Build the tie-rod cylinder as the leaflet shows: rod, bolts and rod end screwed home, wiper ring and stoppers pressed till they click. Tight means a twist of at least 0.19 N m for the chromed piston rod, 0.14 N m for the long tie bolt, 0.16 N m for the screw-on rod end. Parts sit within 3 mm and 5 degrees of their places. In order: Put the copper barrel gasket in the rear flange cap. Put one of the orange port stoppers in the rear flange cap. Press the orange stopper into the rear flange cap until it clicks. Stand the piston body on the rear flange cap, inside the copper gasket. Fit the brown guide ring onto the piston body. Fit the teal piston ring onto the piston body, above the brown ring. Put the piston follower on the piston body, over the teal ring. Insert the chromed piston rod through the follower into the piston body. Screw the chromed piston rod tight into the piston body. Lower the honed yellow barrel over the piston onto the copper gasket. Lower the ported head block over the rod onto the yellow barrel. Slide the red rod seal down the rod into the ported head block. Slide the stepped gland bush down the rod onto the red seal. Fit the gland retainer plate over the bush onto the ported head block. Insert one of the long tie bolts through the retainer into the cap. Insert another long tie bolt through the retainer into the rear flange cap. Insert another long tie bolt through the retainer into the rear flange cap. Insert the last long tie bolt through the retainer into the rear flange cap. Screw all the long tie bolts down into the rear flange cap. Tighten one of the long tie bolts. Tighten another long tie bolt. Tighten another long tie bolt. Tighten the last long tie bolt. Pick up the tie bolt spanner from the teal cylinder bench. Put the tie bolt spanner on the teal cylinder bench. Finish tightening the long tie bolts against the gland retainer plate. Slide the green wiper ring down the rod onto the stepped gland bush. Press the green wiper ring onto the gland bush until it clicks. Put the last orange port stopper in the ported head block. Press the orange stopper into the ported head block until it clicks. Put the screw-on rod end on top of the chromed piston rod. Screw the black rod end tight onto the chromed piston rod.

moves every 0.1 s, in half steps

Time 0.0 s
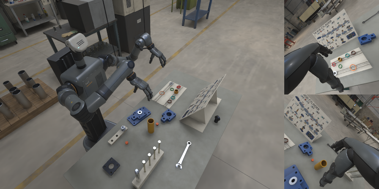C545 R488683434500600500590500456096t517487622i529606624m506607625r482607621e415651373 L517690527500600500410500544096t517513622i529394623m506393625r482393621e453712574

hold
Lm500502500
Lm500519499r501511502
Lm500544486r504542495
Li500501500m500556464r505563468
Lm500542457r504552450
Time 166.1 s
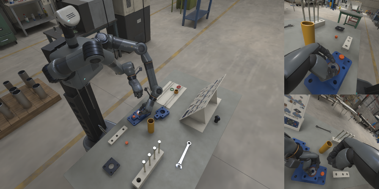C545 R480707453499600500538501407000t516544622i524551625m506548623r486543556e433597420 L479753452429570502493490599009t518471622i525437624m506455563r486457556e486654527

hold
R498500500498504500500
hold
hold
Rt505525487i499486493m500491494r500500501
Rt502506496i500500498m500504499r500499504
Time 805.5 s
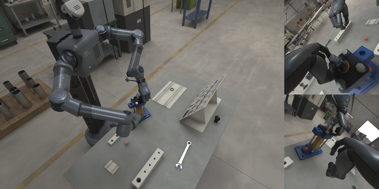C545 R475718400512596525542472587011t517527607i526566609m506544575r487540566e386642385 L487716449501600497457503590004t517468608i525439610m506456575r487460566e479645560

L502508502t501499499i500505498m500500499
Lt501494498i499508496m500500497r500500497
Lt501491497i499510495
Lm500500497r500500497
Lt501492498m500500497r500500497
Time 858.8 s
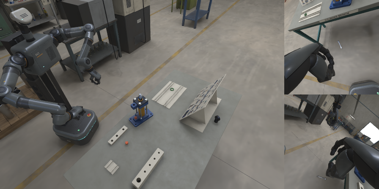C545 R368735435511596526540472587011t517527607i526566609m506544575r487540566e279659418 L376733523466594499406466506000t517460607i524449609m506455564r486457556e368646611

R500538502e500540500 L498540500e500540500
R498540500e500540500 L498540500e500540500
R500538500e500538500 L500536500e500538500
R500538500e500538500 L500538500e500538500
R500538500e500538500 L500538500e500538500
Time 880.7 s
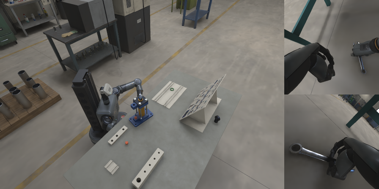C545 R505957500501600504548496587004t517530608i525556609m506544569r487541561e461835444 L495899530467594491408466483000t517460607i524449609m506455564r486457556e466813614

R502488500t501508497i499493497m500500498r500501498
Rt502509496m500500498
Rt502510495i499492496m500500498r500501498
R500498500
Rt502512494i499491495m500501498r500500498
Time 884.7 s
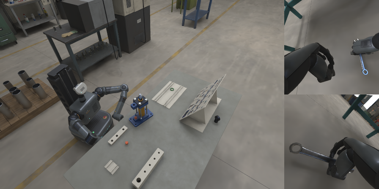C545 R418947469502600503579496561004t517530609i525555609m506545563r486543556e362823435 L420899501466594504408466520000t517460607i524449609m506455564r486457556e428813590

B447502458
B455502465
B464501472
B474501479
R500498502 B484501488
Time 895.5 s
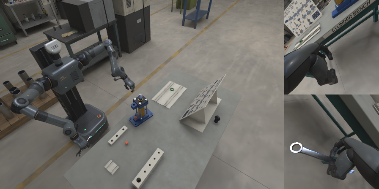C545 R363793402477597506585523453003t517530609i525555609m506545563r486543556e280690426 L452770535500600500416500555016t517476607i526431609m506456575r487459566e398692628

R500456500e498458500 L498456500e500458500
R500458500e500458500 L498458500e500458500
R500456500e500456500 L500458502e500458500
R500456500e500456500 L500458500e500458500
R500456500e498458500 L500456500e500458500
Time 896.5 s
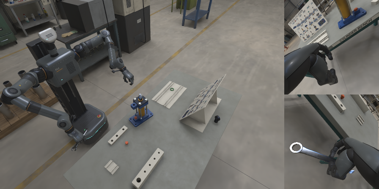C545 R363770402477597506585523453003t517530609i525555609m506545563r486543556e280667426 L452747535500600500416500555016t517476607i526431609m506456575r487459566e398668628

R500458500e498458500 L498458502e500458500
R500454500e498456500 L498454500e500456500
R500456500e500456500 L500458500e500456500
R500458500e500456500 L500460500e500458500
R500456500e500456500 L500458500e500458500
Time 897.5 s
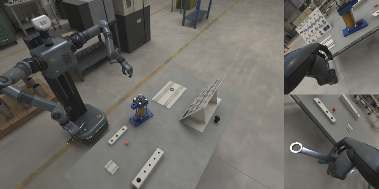C545 R363747402477597506585523453003t517530609i525555609m506545563r486543556e280644426 L452724535500600500416500555016t517476607i526431609m506456575r487459566e398645628

R500476500e504472499 L500478500e502470498
R500486500e502484500 L500484500e500482502
R500492500e500494500 Le500494500
Re498498500
hold
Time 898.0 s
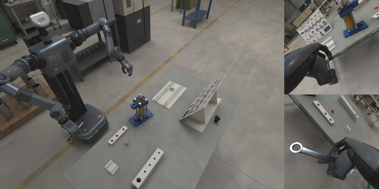C545 R363744401477597506585523453003t517530609i525555609m506545563r486543556e280640426 L452721535500600500416500555016t517476607i526431609m506456575r487459566e398641628

hold
hold
B503500501
B509500502
B516500503
B524500504
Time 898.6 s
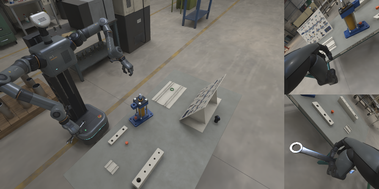C545 R366743400477597506585523453003t517530609i525555609m506545563r486543556e284640424 L454720534500600500416500555016t517476607i526431609m506456575r487459566e401641626

B531500506
B538500507
B544500508
B550500509
L502500500 B555501511
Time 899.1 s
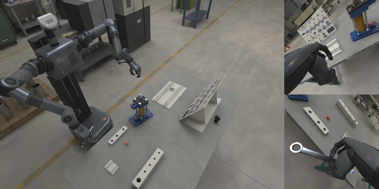C545 R385743391477597505586523455003t517530609i525555609m506545563r486543556e306640412 L471720527500600500415500553016t517476607i526431609m506456575r487459566e417641617

B559501512
B563501511
B566501510
B568501511
B569501512
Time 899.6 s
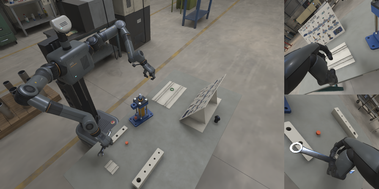C545 R426744376476597504589523460004t517530609i525555609m506545563r486543556e342640394 L504720516500600500412500548016t517476607i526431609m506456575r487459566e444641605

B570501512
B569501512
B569501512
B567501511
B564501511
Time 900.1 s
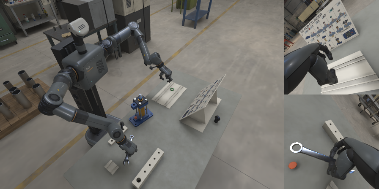C545 R466744363476597503590523464004t517530609i525555609m506545563r486543556e381640377 L538720506500600500410500544016t517476607i526431609m506456575r487459566e473641592

B560501510
B556500509
B551500508
B546500508
B540500509
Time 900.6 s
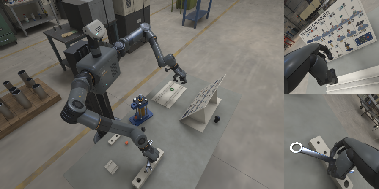C545 R498744353476597503591524467004t517530609i525555609m506545563r486543556e412640364 L564721499500600500409500541016t517476607i526431609m506456575r487459566e497641582

B533500507
B526500505
B519500503
B511500502
hold
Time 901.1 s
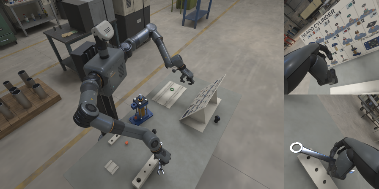C545 R512744350476597502592524469004t517530609i525555609m506545563r486543556e426640359 L576721496500600500408500540016t517476607i526431609m506456575r487459566e507641578

hold
hold
hold
hold
hold
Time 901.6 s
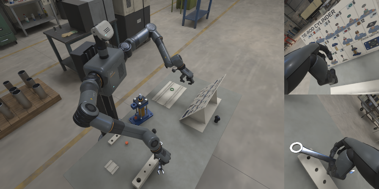C545 R512744350476597502592523469004t517530609i525555609m506545563r486543556e426640359 L576720497500600500408500540016t517476607i526431609m506456575r487459566e507641579

hold
hold
R514500508500504500500
R534502516502510500500
R549504523502514498500
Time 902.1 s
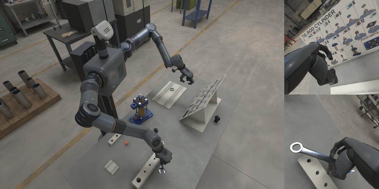C545 R515744351476597504591524466004t517530609i525556610m506545563r486543556e429641359 L576720497500600500408500540016t517476607i526431609m506456575r487459566e507641579

R558504527502516498500
R561504531502518498500
R563502531502518498500
R563504529502518498500e559514521
R565504528502518498500e560514525
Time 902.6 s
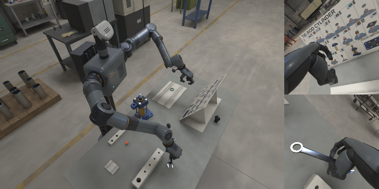C545 R532746360479597509584523452004t517531609i525556610m506545563r486543556e444645364 L576720497500600500408500540016t517476607i526431609m506456575r487459566e507641579

R565510528502518498500e558520527
R560518527502520498500e557526530
R552534518504522497500
R542548508501524496500
R526554499501522496500
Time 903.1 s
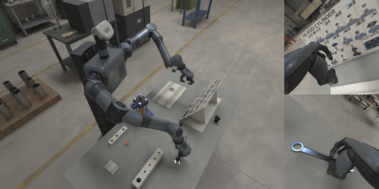C545 R546752365482597515575524438004t517531608i525557611m506545563r486543556e459654372 L576720497500600500408500540016t517476607i526431609m506456575r487459566e507641579

R513552493502516498500
R504540491502512498500i499490494
R501528494500508498500
R499514496
hold
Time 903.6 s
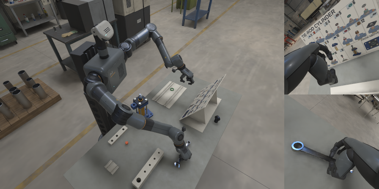C545 R549763364485597519567523429003t517532607i525558612m506545563r486543556e462662375 L576720497500600500408500540016t517476607i526431609m506456575r487459566e507641579

hold
hold
R500500500
R500502500
R500504500t503510495i499489493
R500504500
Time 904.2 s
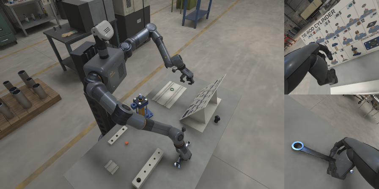C545 R549764364486597518567523429003t517532607i525558612m506545563r486543556e462663375 L576720497500600500408500540016t517476607i526431609m506456575r487459566e507641579

R498504500
R498504500
R500504500
R500504500
R500498500
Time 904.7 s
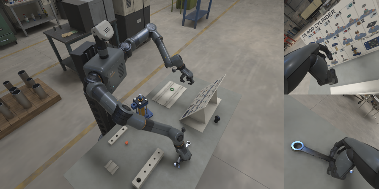C545 R549765364486597518567523429004t517531607i525557611m506545563r486543556e462664376 L576720497500600500408500540016t517476607i526431609m506456575r487459566e507641579

hold
hold
hold
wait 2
R500500500
R500502500
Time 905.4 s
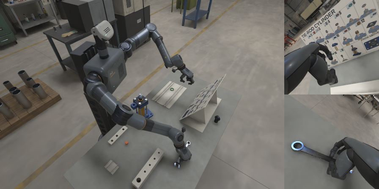C545 R549765364486597518567523429004t517531607i525557611m506545563r486543556e462663376 L576720497500600500408500540016t517476607i526431609m506456575r487459566e507641579

R500504500
hold
R498504500
hold
R500504500
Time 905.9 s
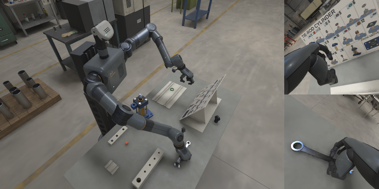C545 R549765364486597518567523429004t517530608i525557610m506545563r486543556e462664376 L576720497500600500408500540016t517476607i526431609m506456575r487459566e507641579

hold
hold
hold
Rt502506498i500495497
Rt500501500i500499500
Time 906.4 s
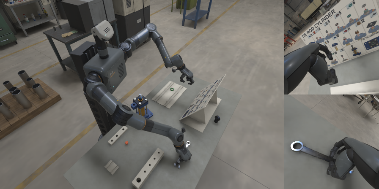C545 R549766364486597518567523429004t517530608i525557610m506545563r486543556e462664376 L576720497500600500408500540016t517476607i526431609m506456575r487459566e507641579

Rt500499500i500501500
Rt500498499i500502500
Rt500498499i500503500
Rt500497500i500504500
Rt500494501i501512500m500499504r500498504
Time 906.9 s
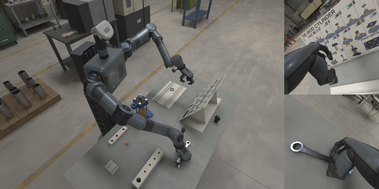C545 R549766364486597518567523429009t517527608i525559609m506545563r486543556e462664376 L576720497500600500408500540016t517476607i526431609m506456575r487459566e507641579

Rt500496500i501513499m500498507r500499505
Rt500499500i501512500m500498508r500499505
Ri501507500m500500507r500499506
hold
Rt500501500m500501503r500499504
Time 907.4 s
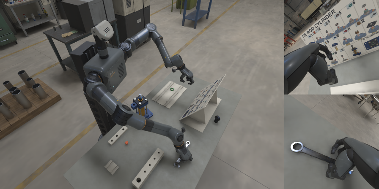C545 R549765364486597518567523429016t517525608i526571608m506544573r487541565e462664376 L576720497500600500408500540016t517476607i526431609m506456575r487459566e507641579

Ri500501501
Ri500500501
Ri500499502r500500501
hold
Ri500498501
R498502500
R498498502i500498501
R498492500
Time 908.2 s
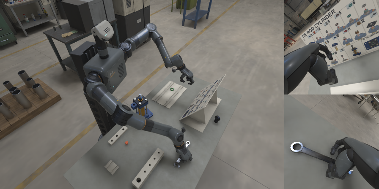C545 R549765364486597518567523429014t517526608i526568609m506544575r487541567e462664376 L576720497500600500408500540016t517476607i526431609m506456575r487459566e507641579

R498484500i500499500
R496464499
R491444496500498498500
R473426485497492496500
R450420475495486495500e435428458
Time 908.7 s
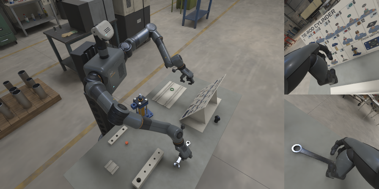C545 R546754363487598516569521431014t517526608i526567609m506544575r487541567e456655370 L576720497500600500408500540016t517476607i526431609m506456575r487459566e507641579

R430426465495480493500
R417438459492476491500
R412448458492476489500
R412450458492476489500
R410450456492474491500
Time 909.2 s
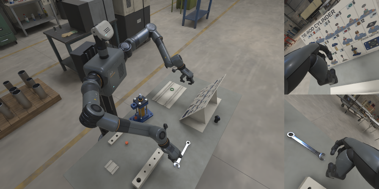C545 R526736352494600506583508445014t517526608i526567609m506544575r487541567e429642359 L576720496500600500408500540016t517476607i526431609m506456575r487459566e507641579

R412452458492474491500
R428460465494480491500
R446470476497486494500
R473486487498492498500
R493498495
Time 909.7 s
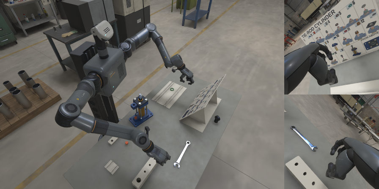C545 R509727343501600500592500460014t517526608i526567609m506544575r487541567e407638359 L576720496500600500408500540016t517476607i526431609m506456575r487459566e507641579

hold
hold
B499500500
B493500500
B481500500
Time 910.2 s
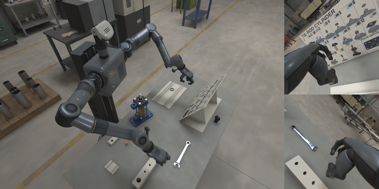C545 R509727343500600500592500460014t517526608i526567609m506544575r487541567e406638359 L575721497500600500408500540016t517476607i526431609m506456575r487459566e506641579

B468500500
B456500501
B447500501
B441500501
B439500501
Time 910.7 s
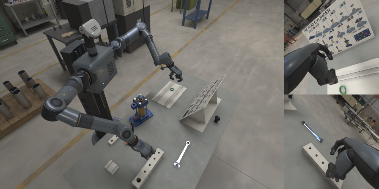C545 R489727352500600500592500460014t517526608i526567609m506544575r487541567e383638369 L555720506500600500408500539016t517476607i526431609m506456575r487459566e483641589

B439500501
B443500501
R500500500 B449500501
B458500501
B471500500
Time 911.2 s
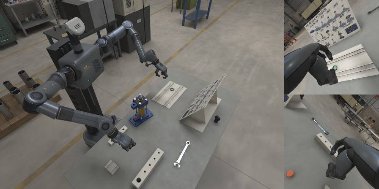C545 R459726366500600500592500460014t517526608i526567609m506544575r487541567e357638380 L525720520500600500408500539016t517476607i526431609m506456575r487459566e456641601

B485500500
hold
hold
hold
hold
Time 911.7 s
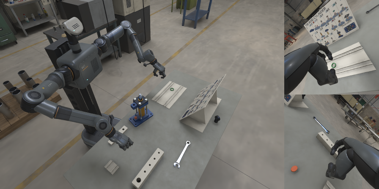C545 R457727367500600500592500460014t517526608i526567609m506544575r487541567e354638382 L522721520500600500408500539016t517476607i526431609m506456575r487459566e453641602

hold
hold
hold
hold
Lt500501501i500499501
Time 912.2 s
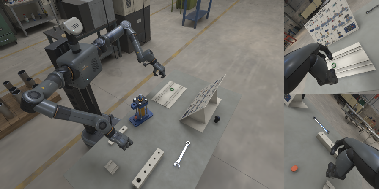C545 R456727367500600500592500460014t517526608i526567609m506544575r487541567e354638382 L522720521500600500408500539016t517476607i526431609m506456575r487459566e453641602

Lt500506508i501492510m500499512
Lt499519515i502478515m500485534
Lt500528514i502470512m500462546
Lt500528507i502476505m500442536
Lt501518500m500456516
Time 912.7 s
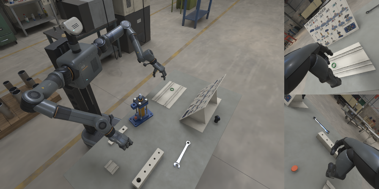C545 R456727367500600500592500460014t517526608i526567609m506544575r487541567e354638382 L522720521500600500408500539076t517504624i528400625m506422623r487459566e453641602

Lt500509498i501494498m500473501
Lm500488499
hold
L497498494500498500500t500494501i500501500m500506500
L483490477500492500500t500488501i499507500m500512500
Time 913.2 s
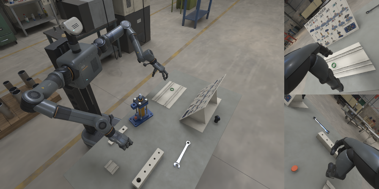C545 R456727367500600500592500460014t517526608i526567609m506544575r487541567e354638382 L522720520500600500408500538096t517511622i529399625m506395625r487459566e453641602

L469482455500484500500t500483501i499510500m500512500
L455474437500478500500t500486500i499508499m500512500
L449470428500474500500t500487500i499508499m500512500
L446470423500472500500t500486500i499510499m500512500
L446470423500472500500t500486500i499511500m500512500e541490437
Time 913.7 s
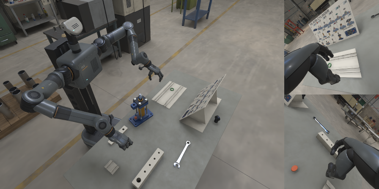C545 R456727367500600500592500460014t517526608i526567609m506544575r487541567e354638382 L512714506500600500402500521062t517491623i527412625m506414624r487459566e460641594

L444470423500472500500t500489500i499512500m500512500e540486425
L447470425500472500500t500491500i499512500m500512500
L445470425500472502500t500492500i499512500m500511500
L447470425500472502500t500499500i500505500m500505500
L448474422500472500500t500498500i500505500m500504500e523486396
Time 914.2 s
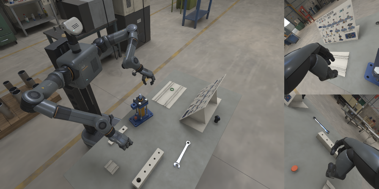C545 R456727367500600500592500460014t517526608i526567609m506544575r487541567e354638382 L496705483500600500400500491027t517475623i526431625m506432625r487459566e470639571

L448484420500472500500t500501500i500501500m500501500
L449498418500472502500t501491498i500505499m500505498r500500499
L452510420500472502500t500498500i500502500m500501500r500501500
L463516434500476500500t500493499i500504499m500503499
L474514452500484500500t501486496i499508498m500507498r500500498
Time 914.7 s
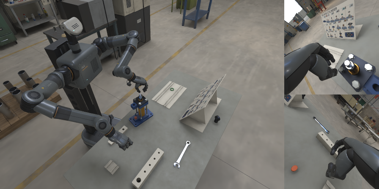C545 R456727367500600500592500460014t517526608i526567609m506544575r487541567e354638382 L484705462500600500406500466019t517471623i525435624m506435624r487460566e473640543

L487508476500492500500t500502501i500499501m500499501r500500501
Li500497501r500500501
hold
L500500502
Lm500499500
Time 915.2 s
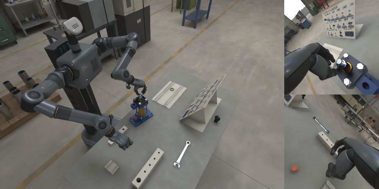C545 R456727367500600500592500460014t517526608i526567609m506544575r487541567e354638382 L482706459500600500407500462021t517472624i525434625m506435625r487460567e472641538

hold
L500502500
L502506502502502498500
L502508502501504496500
L502512502501506494500
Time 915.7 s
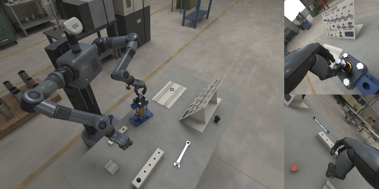C545 R456727367500600500592500460014t517526608i526567609m506544575r487541567e354638382 L482707459501600501407501463022t517473624i525434625m506434625r487460567e472642538

L500514500501506494500
L498514500501504496500e499500494
L498510500502504498500e500498498
L500506500e500500498
hold
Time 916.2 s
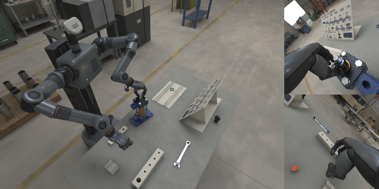C545 R456727367500600500592500460014t517526608i526567609m506544575r487541567e354638382 L482710459505600502405505468022t517473624i525434625m506434625r487460567e472642537

L500502500
L500502500
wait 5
L500500502
hold
L500502502
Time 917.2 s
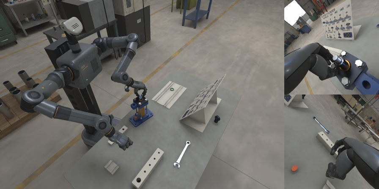C545 R456727367500600500592500460014t517526608i526567609m506544575r487541567e354638382 L483711459505600502406505468022t517473624i525434625m506434625r487460567e472642537

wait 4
Lt500495500i500504500m500504500
Lt500494500i500505500m500506500
Lt500494500
Lt500494500i500505500m500506500
Lt500494500i500505500m500506500
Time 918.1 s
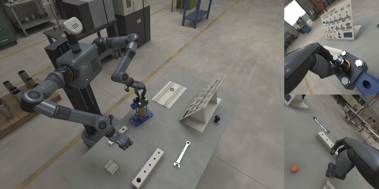C545 R456727367500600500592500460014t517526608i526567609m506544575r487541567e354638382 L483711459505600502406505468011t517467624i525439625m506440625r487460567e472642537

Lt500494500i499505500m500506500
Lt500493499i499506499m500507499
Lt500494500i499506500m500501499
Lm500503499
Lt500496498i500502499m500505498r500500499
